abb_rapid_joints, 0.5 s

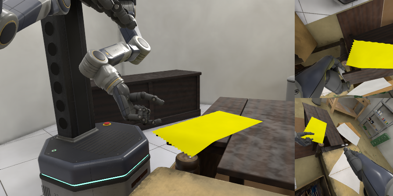R joints 65 73 -34 60 68 -107 -53, 470 -522 707, -9 -6 -99, 82 57 -11, 29, tips 56 104 74, 26 142 99, 5 153 102, -17 144 97, -40 123 85. L joints -49 54 -54 40 -3 -85 -70, 461 -200 495, 94 31 -15, 10 19 98, 24, tips 15 -20 124, 15 -75 126, 6 -43 74, -10 -40 66, -21 -39 60. Torso joints 233. Camera 745 -746 679, -49 84 -22, 87 49 -5
T_ROB_R: MoveAbsJ [65.4,72.9,-33.7,60.2,67.9,-106.8,-52.9], vmax, fine, tool0;
T_ROB_R: g_MoveTo 29.0;
T_ROB_R: Set_thumb [55.9,103.5,74.0];
T_ROB_R: Set_index [26.4,142.2,98.9];
T_ROB_R: Set_middle [4.8,153.0,102.1];
T_ROB_R: Set_ring [-17.2,144.4,97.4];
T_ROB_R: Set_little [-39.6,123.3,84.8];
T_ROB_L: MoveAbsJ [-49.1,54.1,-54.3,39.8,-3.3,-85.1,-70.4], vmax, fine, tool0;
T_ROB_L: g_MoveTo 24.3;
T_ROB_L: Set_thumb [14.6,-19.7,124.2];
T_ROB_L: Set_index [14.9,-74.5,125.5];
T_ROB_L: Set_middle [6.2,-43.4,74.2];
T_ROB_L: Set_ring [-9.6,-40.1,66.1];
T_ROB_L: Set_little [-21.4,-39.1,59.5];
Set_torso [233.1];

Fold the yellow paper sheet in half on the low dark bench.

T_ROB_R: MoveAbsJ [65.4,73.4,-33.5,60.1,68.1,-107.2,-52.6], vmax, fine, tool0;
T_ROB_R: g_MoveTo 28.3;
T_ROB_R: Set_thumb [55.9,103.6,74.0];
T_ROB_R: Set_index [26.4,142.5,97.5];
T_ROB_R: Set_middle [4.8,153.1,102.0];
T_ROB_L: MoveAbsJ [-48.7,54.3,-54.5,40.8,-3.1,-85.9,-70.7], vmax, fine, tool0;
T_ROB_L: g_MoveTo 24.5;
T_ROB_L: Set_thumb [14.7,-19.5,124.3];
T_ROB_L: Set_index [14.5,-74.7,125.7];
T_ROB_L: Set_middle [6.2,-43.5,74.3];
T_ROB_L: Set_ring [-9.6,-40.1,66.3];
T_ROB_L: Set_little [-21.1,-39.0,60.2];
Set_torso [215.8];
